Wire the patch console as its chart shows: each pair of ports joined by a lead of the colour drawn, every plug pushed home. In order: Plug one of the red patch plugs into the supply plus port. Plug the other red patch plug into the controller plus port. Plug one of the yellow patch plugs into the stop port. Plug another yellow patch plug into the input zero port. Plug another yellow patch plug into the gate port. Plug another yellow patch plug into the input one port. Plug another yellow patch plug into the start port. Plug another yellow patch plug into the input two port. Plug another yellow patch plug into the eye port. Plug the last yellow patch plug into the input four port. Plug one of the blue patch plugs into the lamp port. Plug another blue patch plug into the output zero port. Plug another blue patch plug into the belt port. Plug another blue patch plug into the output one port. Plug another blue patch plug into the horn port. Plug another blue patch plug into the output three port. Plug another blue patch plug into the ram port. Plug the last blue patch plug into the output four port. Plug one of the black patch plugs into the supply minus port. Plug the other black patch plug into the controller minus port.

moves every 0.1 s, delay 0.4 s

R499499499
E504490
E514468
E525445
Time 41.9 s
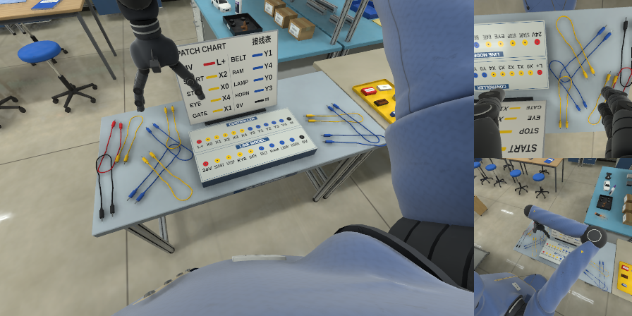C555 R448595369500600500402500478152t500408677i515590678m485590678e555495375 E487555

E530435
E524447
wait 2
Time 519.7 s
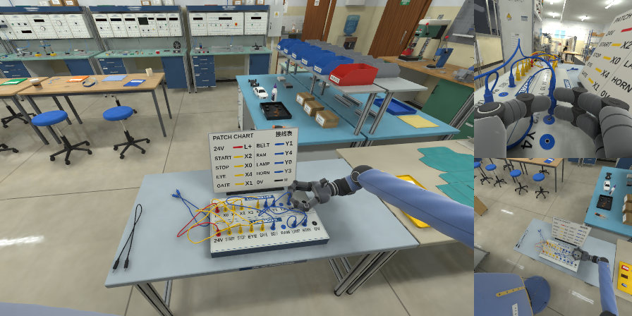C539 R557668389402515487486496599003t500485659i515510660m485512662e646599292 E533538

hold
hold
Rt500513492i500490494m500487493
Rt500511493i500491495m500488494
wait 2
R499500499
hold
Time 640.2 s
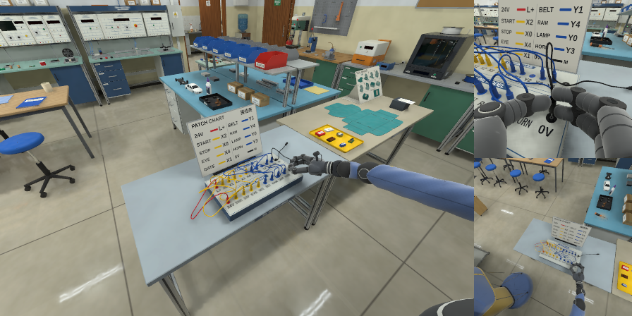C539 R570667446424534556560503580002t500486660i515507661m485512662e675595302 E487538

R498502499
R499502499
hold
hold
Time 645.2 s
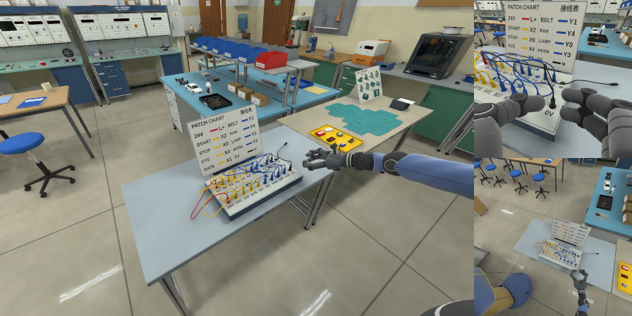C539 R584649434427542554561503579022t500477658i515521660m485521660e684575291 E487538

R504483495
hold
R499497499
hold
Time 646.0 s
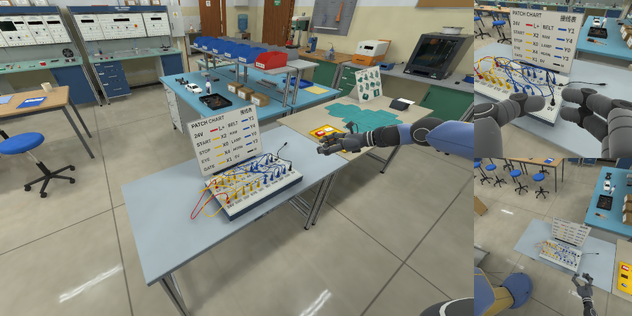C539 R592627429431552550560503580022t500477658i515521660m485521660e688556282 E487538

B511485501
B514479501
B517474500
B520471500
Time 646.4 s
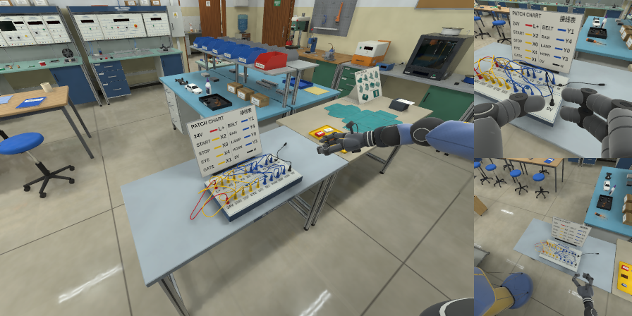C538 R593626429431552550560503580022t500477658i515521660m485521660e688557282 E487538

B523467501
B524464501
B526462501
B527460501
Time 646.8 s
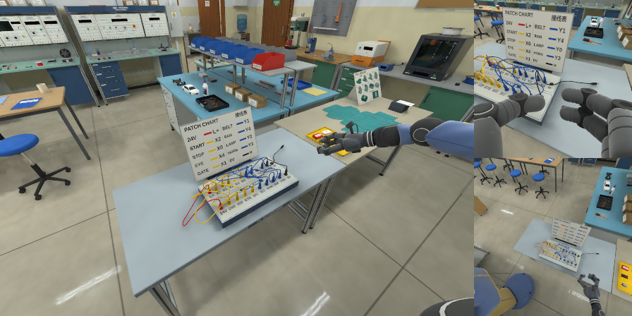C539 R593627429431552550560503580022t500477658i515521660m485521660e687557281 E487538

B528458501
B528458501
B528459501
B527461501
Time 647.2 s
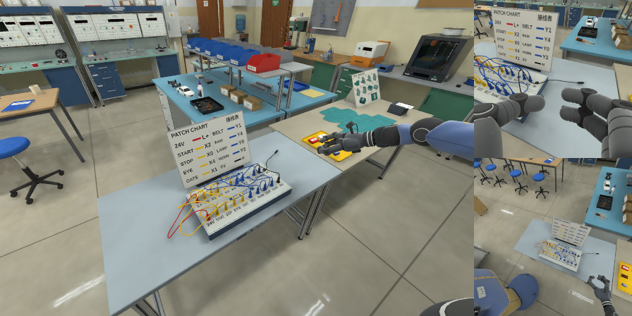C539 R592627429431552550560503580022t500477658i515521660m485521660e686557281 E487538

B525463501
B524465501
B522469500
B519472500
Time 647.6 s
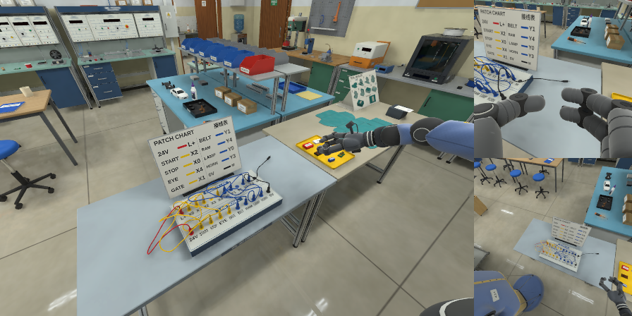C539 R592627429431552550560503580022t500477658i515521660m485521660e686557280 E487538

B515476501
B512482501
B509487500
B506492500
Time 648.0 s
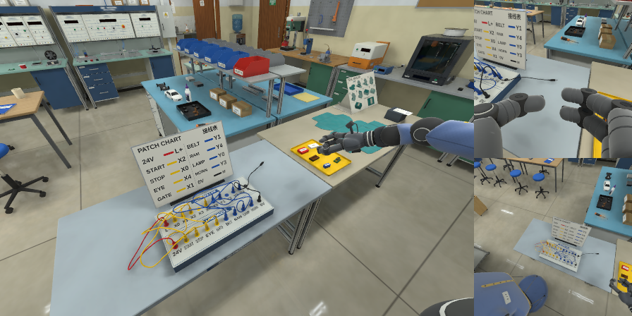C539 R592627428431552550560503580022t500477658i515521660m485521660e686556281 E487538

hold
hold
hold
hold
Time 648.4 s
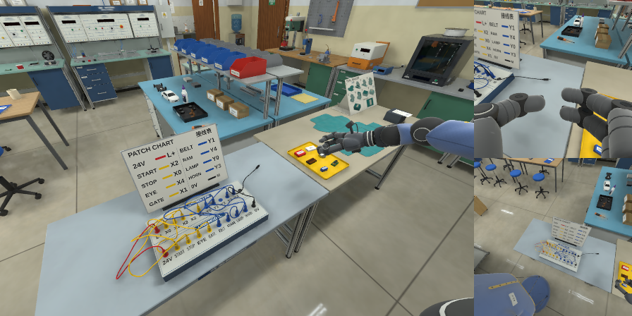C539 R592627428431552550560503580022t500477658i515521660m485521660e687556281 E487538

hold
hold
hold
hold
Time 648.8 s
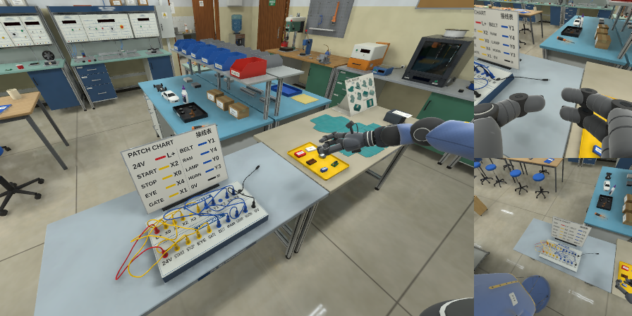C539 R592626429431552550560503580022t500477658i515521660m485521660e688556282 E487538

R495500501499497498500
R491502504498494496500
R485506508497490493500
R481509509496486490500
R479508510495485489500
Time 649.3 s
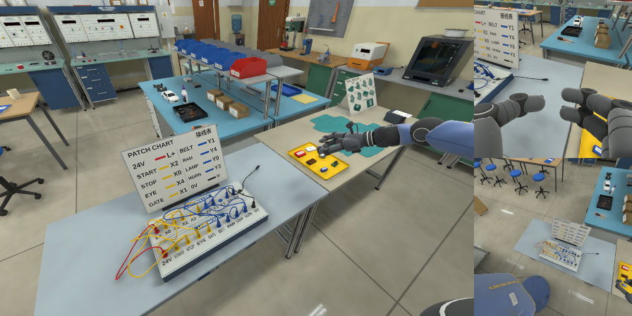C539 R592627429431552550560503580022t500477658i515521660m485521660e688557282 E487538

R479507509496486489500
R478507508497486489500
R477507509497485488500
R475507511497484487500
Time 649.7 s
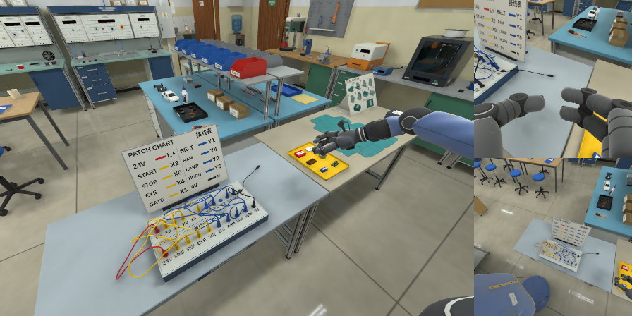C539 R587630432430560538548501588022t500477658i515521660m485521660e683570294 E487538

R474507511498483486500
R475507510499484487500
R479506508500487488500e466493543
R482505506500489489500e473483534
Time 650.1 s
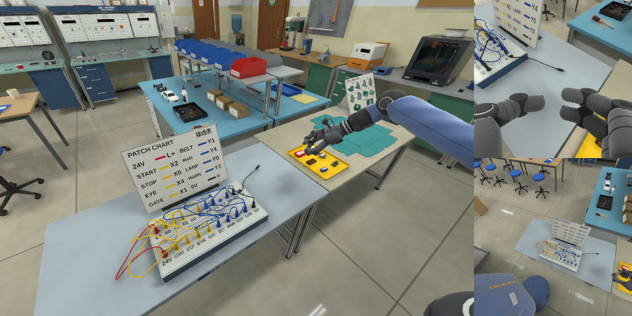C539 R578635436433572520529499596022t500477658i515521660m485521660e671582315 E487538

R482505506501489490500e476475531
R482506507501489490500e476473528
R479507508502487489500e470473533
R474509510503484487500e463471535
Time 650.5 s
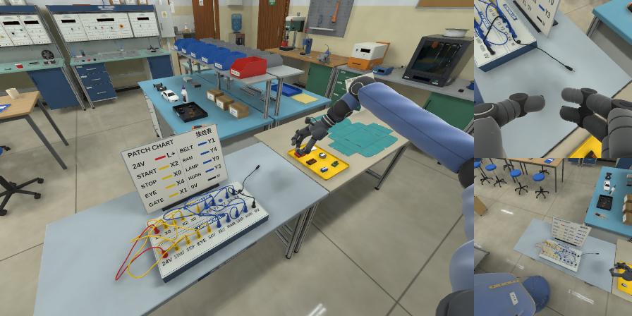C539 R570638439442581506508498600022t500477658i515521660m485521660e656583335 E487538

R470511512505482486500e459469535
R467513512507479484500e454467535
R465514512509478483500
R463515513511477484500
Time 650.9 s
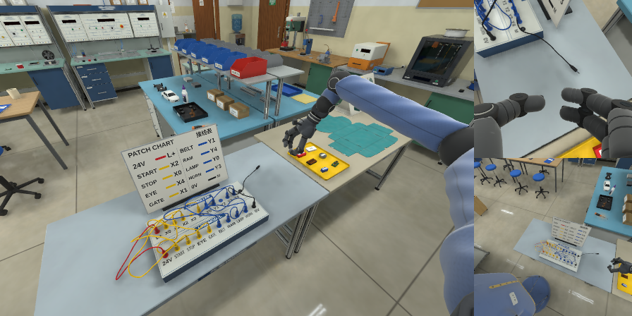C539 R561643443456590497487497599022t500477658i515521660m485521660e645572348 E487538

R464517513512477485500e455462524
R465518513513478486500e458458520
R466519512514478487500e463476516
R470527508512482491500
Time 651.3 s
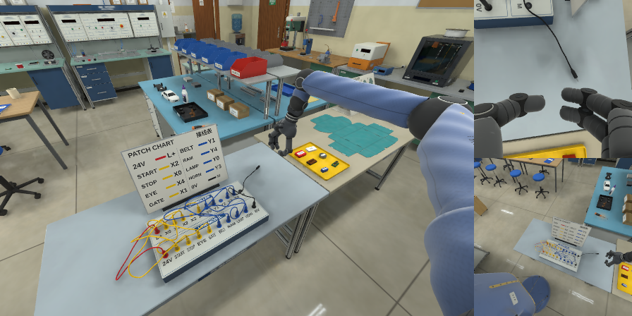C539 R550649448475597495460494592022t500477658i515521660m485521660e627559363 E487538

R478532506510487495500
R486534504507492497500
R491531502504496499500
R494523500
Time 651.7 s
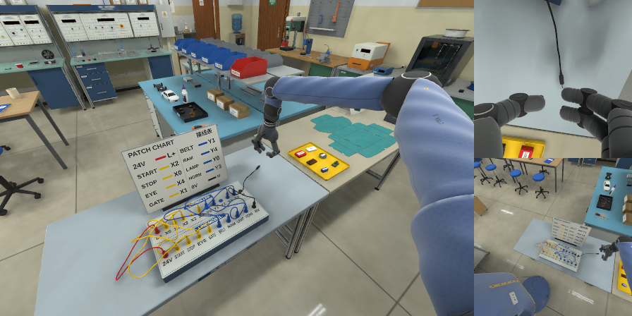C539 R534658456498600510428492569022t500477658i515521660m485521660e609547372 E487538

R497514498
R499505497501500500500
hold
hold
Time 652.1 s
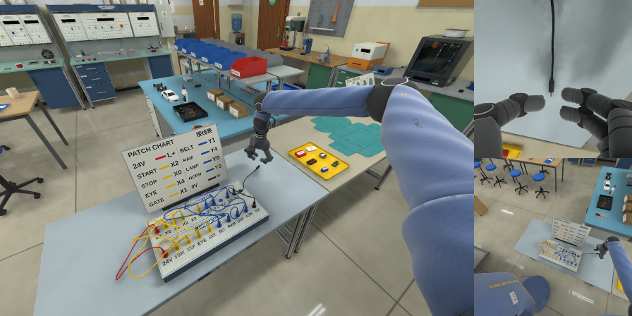C539 R528672459502598519418491557022t500477658i515521660m485521660e603553374 E487538

R499498499
R499500499
R499504499e497504502
R499509499e495504503
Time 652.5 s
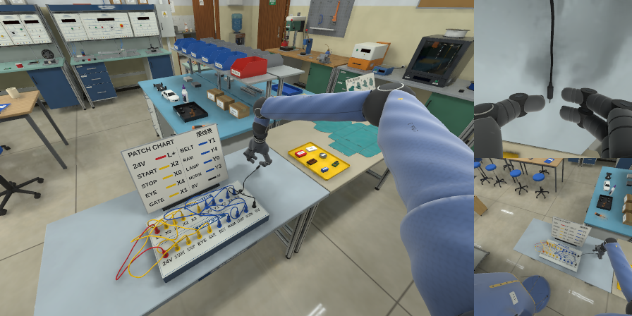C539 R528676459502598520418490557022t500477658i515521660m485521660e603555374 E487538

R500514500
R501518499
R501518499
R500513499
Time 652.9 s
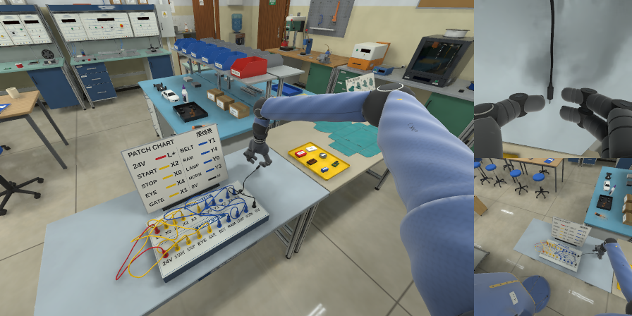C539 R528677459502598520418490557022t500477658i515521660m485521660e603556374 E487538

R500508498
R500503498
R499500499
R499499499
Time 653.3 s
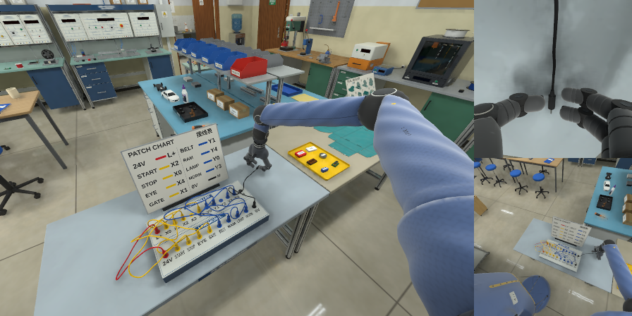C539 R528685459502598520418490557022t500477658i515521660m485521660e602560375 E487538

Rt500501501
hold
Rt500505501i500495500m500495500
hold
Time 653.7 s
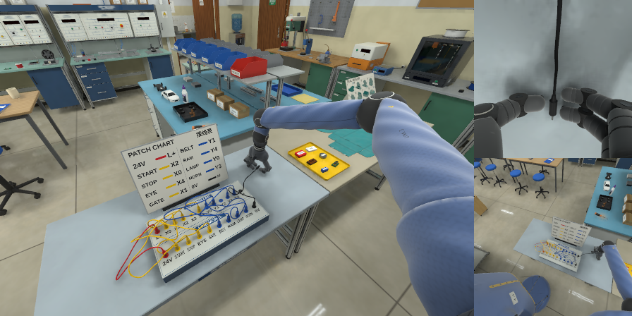C539 R528688459502598520418490557021t500478658i515521660m485521660e602561375 E487538

Rt500504500i500495500
Rt500503500i500495500m500495500
Rt500503500i500495500m500495500
Rt500503500i500495500m500495500
Rt500503500i500496500m500495500
Rt500499500i500496501m500501500
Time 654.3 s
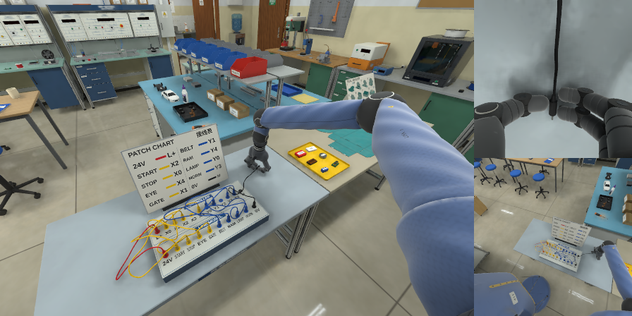C539 R528688459502598520418490557012t500482658i515516660m485517660e602561375 E487538

Ri500495501m500501500
Ri500495500
Ri500495500
Rt500504498i500498498m500497498
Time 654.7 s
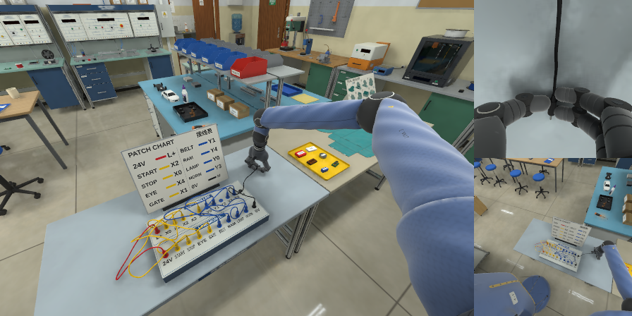C539 R528688459502598520418490557005t500485659i515512660m485513661e602561375 E487538

Ri500499499
hold
Rm500497499
hold
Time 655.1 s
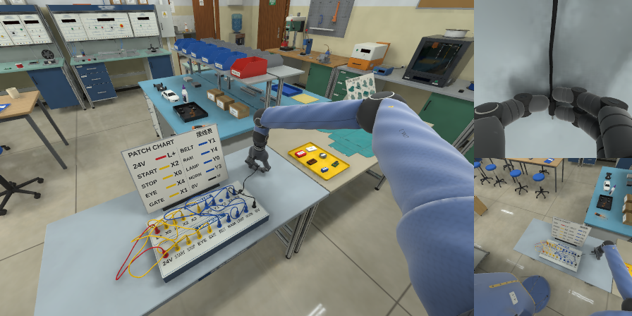C539 R528688459502598520418490557006t500483659i515508660m485514660e602561375 E487538

Rt500501499i500503500m500500499
Rt500497500i500508500m500504500
Rt500495500i500510500m500506500
Rt500495501i500510501m500506501
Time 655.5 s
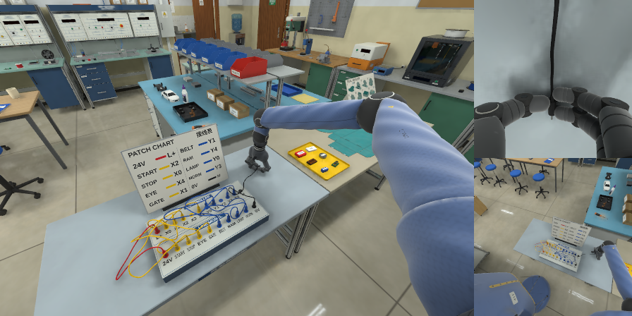C539 R528688459502598520418490557005t500484658i515509659m485513660e602561375 E487538

Rt500496501i500507501
Rt500497501i500503501
hold
Rt500498501
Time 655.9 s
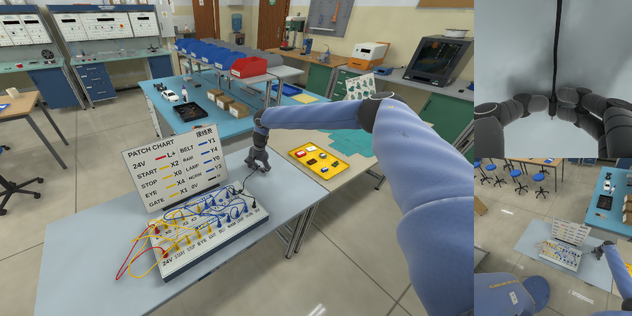C539 R528688459502598520418490557013t500481658i515516659m485517660e602562375 E487538

hold
R500499500
Ri500499501
hold
Rt500499502
Ri500499500
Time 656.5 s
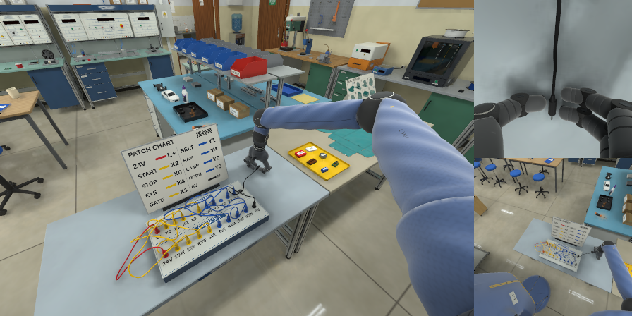C539 R528688459502598520418490557019t500479658i515520660m485520660e602561375 E487538

Rt500505501i500494500m500495500
Rt500505500
Ri500494500m500495500
Rt500504500i500495500m500495500
Ri500495500m500495500
Rt500504500i500495500m500495500
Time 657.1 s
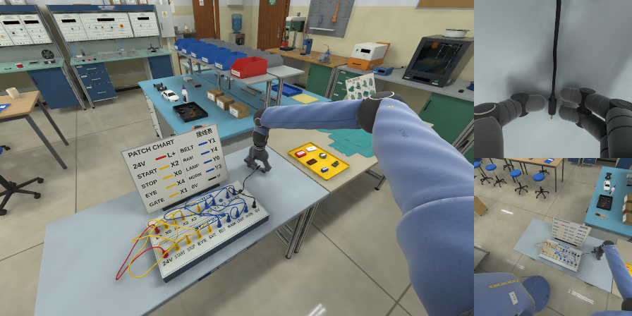C539 R528688459502598520418490557019t500478659i515519661m485520660e602561375 E487538

Rt500501499i500499500m500498499
Rt500503498i500497499m500496498
Rt500504497
hold
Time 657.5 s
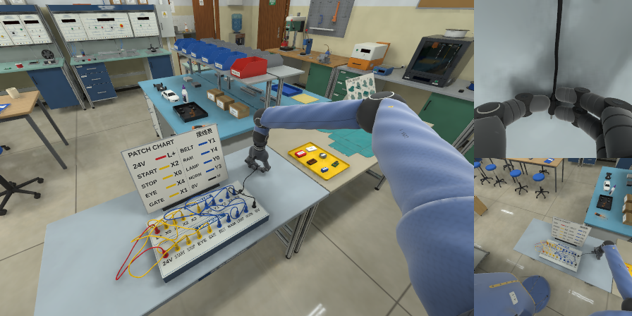C539 R528688459502598520418490557006t500484659i515512660m485513661e602561375 E487538

Ri500497499
hold
hold
Rm500496498
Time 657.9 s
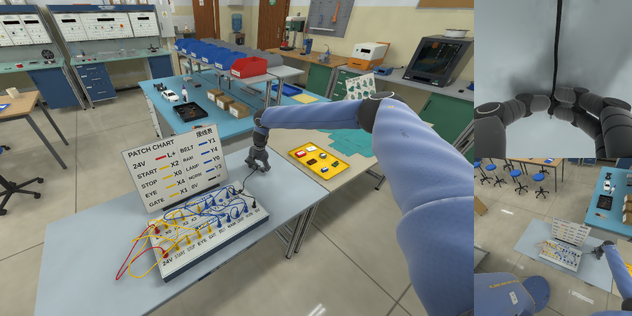C539 R528688459502598520418490557005t500485659i515511660m485512661e602561375 E487538

Rt500500499i500501499m500500498
Rt500496500i500506500m500505499
Rt500494500i500508500m500507499
Rt500494501i500508501m500507500
Rt500495501i500507501m500504500
Ri500505501
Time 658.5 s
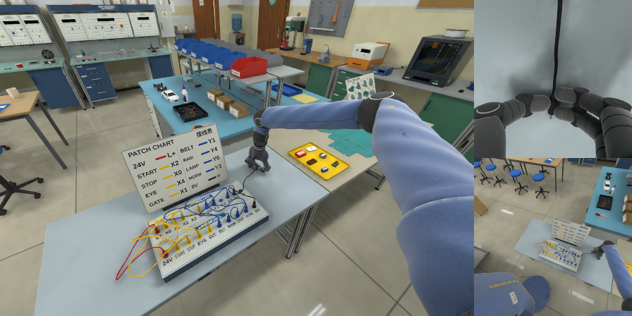C539 R528688459502598520418490557005t500484658i515512660m485513660e602561375 E487538

hold
Rt500498501
hold
hold
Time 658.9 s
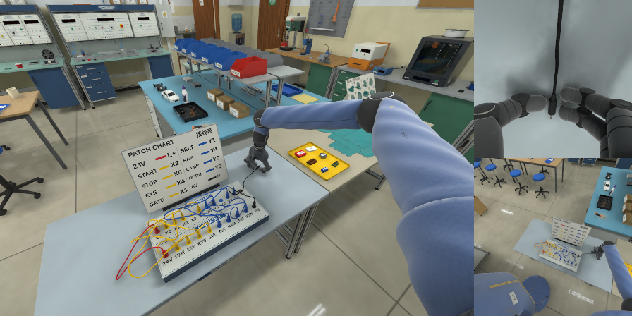C539 R528688459502598520418490557018t500479658i515520660m485520660e602562375 E487538

hold
Rt500503499i500498499m500498499
Rt500508496i500493497m500494497
Rt500513494i500489495m500490496
Rt500512494i500490495m500490496
Rt500509496i500492497m500492497
Rt500506498i500496499m500493497
Rt500505499i500497500m500493498
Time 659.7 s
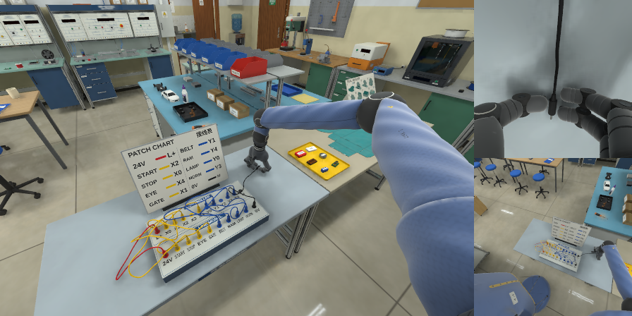C539 R528688459502598520418490557012t500483656i515518658m485516658e602562375 E487538

Rt500506498i500496500m500492498
Ri500495499
Rt500508496i500494498m500490496
Rt500510495i500492497m500489495
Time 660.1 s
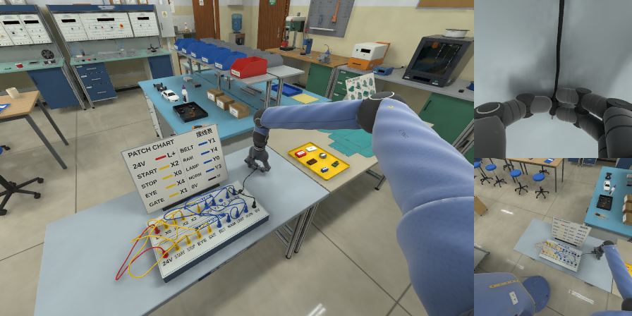C539 R528688459502598520418490557005t500487656i515513657m485515658e602562375 E487538

Rt500512494i500491496m500488494
hold
Rm500487494
Rt500513493
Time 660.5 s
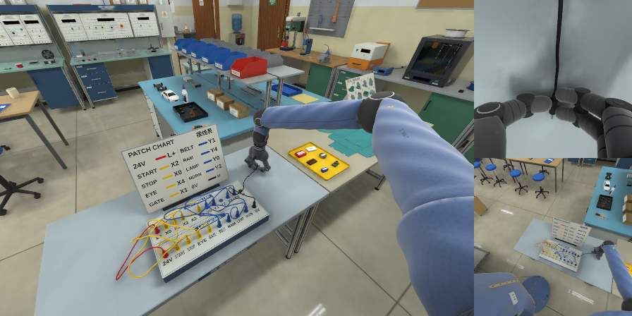C539 R528688459502598520418490557005t500487657i515512658m485515660e602561375 E487538

hold
hold
R499498498
R499494498
